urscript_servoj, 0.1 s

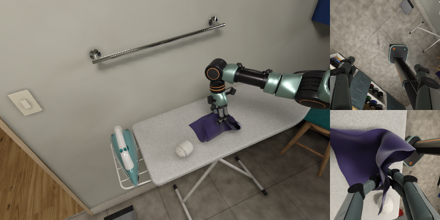R joints 13 38 77 43 -102 -144, 434 -464 988, -15 13 -98, -72 67 20, 0, tips 0 -11 146, 12 5 147, -12 5 148. L joints 13 121 139 -60 77 -48, 314 325 1340, 0 0 -100, 0 -100 0, 126, tips 0 75 145, 12 -74 147, -12 -74 147. Torso joints 919. Camera 352 158 1635, 36 -64 -68, -92 -39 -11
servoj([0.2236, 0.6609, 1.3496, 0.7564, -1.7799, -2.5120]) # right
rq_move(255) # right
set_thumb([0.000, -0.011, 0.146]) # right
set_index([0.012, 0.005, 0.147]) # right
set_middle([-0.012, 0.005, 0.148]) # right
servoj([0.2193, 2.1063, 2.4259, -1.0416, 1.3362, -0.8397]) # left
rq_move(0) # left
set_thumb([0.000, 0.075, 0.145]) # left
set_index([0.012, -0.074, 0.147]) # left
set_middle([-0.012, -0.074, 0.147]) # left
set_torso([0.919])

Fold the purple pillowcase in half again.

servoj([0.1276, 0.6845, 1.4824, 0.7509, -1.7145, -2.4667]) # right
rq_move(254) # right
set_thumb([0.000, 0.004, 0.140]) # right
set_index([0.012, -0.006, 0.143]) # right
set_middle([-0.012, -0.006, 0.142]) # right
servoj([0.2163, 2.1103, 2.4246, -1.0404, 1.3320, -0.8421]) # left
